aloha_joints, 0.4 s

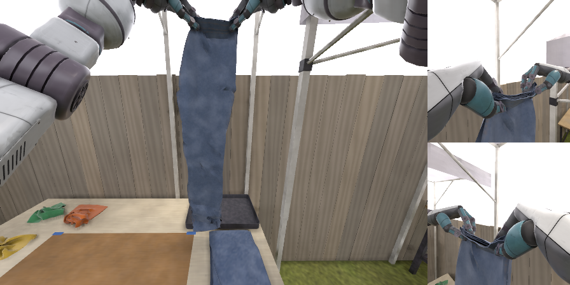R joints 148 15 -131 28 9 58 167, 806 -74 1920, 20 77 -61, 75 28 60, 1, tips 15 45 154, 26 64 155, 6 67 156. L joints 129 14 -43 29 97 -69 5, 805 69 1920, 19 -77 -61, -76 28 -59, 1, tips 21 -44 154, 31 -65 156, 6 -64 155. Torso joints 564. Base. Head 0 14. Camera 128 0 1595, 97 0 -24, 0 -100 0
[2.257, 0.243, -0.743, 0.499, 1.698, -1.212, 0.096, 0.01, 0.021, -0.044, 0.154, 0.031, -0.065, 0.156, 0.006, -0.064, 0.155, 2.585, 0.267, -2.280, 0.492, 0.149, 1.005, 2.919, 0.01, 0.015, 0.045, 0.154, 0.026, 0.064, 0.155, 0.006, 0.067, 0.156, 0.564, 0.000, 0.000, 0.000, -0.001, 0.245]

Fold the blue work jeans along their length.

[2.256, 0.246, -0.742, 0.500, 1.699, -1.214, 0.094, 0.00, 0.025, -0.074, 0.143, 0.029, -0.047, 0.147, 0.006, -0.055, 0.150, 2.587, 0.270, -2.281, 0.497, 0.148, 1.004, 2.917, 0.00, 0.024, 0.078, 0.142, 0.028, 0.045, 0.147, 0.006, 0.056, 0.151, 0.564, 0.001, -0.010, 0.000, -0.001, 0.246]
